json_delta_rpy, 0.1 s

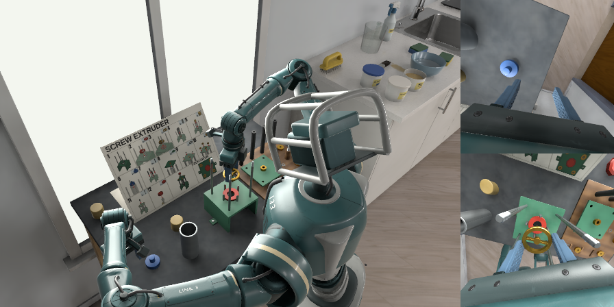R 342 -124 199, 0 0 -100, 16 -99 0, 57. L 473 272 85, 1 0 -100, 26 97 0, 66. Base. Camera -74 643 1090, 35 -64 -68, -87 -50 2

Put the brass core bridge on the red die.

{"right": {"position": {"x": 0.3, "y": -0.3, "z": -5.4}, "grip": 0.43}}
